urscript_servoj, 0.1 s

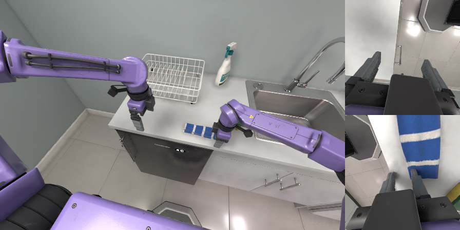R joints 84 39 84 103 55 99 127, 475 -123 16, -4 0 -100, 100 -7 -4, 38. L joints 153 40 33 121 -30 -78 -21, 420 199 173, 0 0 -100, -100 4 0, 94. Torso joints 758. Camera 124 18 599, 61 14 -78, 23 -97 0
servoj([1.4701, 0.6874, 1.4666, 1.7919, 0.9608, 1.7288, 2.2199]) # right
rq_move(151) # right
servoj([2.6739, 0.6968, 0.5797, 2.1075, -0.5309, -1.3631, -0.3683]) # left
rq_move(0) # left
set_torso([0.758])

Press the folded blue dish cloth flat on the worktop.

servoj([1.4666, 0.6848, 1.4652, 1.7868, 0.9618, 1.7266, 2.2185]) # right
servoj([2.6721, 0.6956, 0.5803, 2.1053, -0.5302, -1.3634, -0.3691]) # left
